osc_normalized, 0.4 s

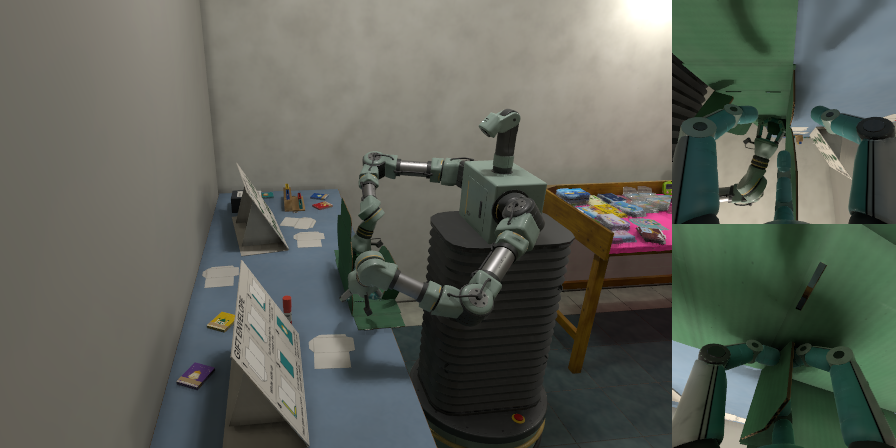R 513 -99 4, 30 -2 -96, 12 99 2, 0, tips 0 -13 130, 4 2 131, -6 2 131. L 541 205 100, 2 -71 -70, 86 37 -35, 68, tips 0 42 144, 36 -21 144, -36 -21 144. Base. Camera 789 1515 896, -12 -91 -40, -99 13 0

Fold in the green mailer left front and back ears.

[0.000, 0.000, 0.000, 0.000, 0.000, 0.000, 0.98, 0.000, 0.000, 0.000, 0.000, 0.000, 0.000, 0.000, 0.000, 0.000, -0.098, -0.231, -0.187, 0.000, 0.000, 0.000, 0.04, 0.000, 0.000, 0.000, 0.000, 0.000, 0.000, 0.000, 0.000, 0.000, 0.000, 0.000, 0.000]
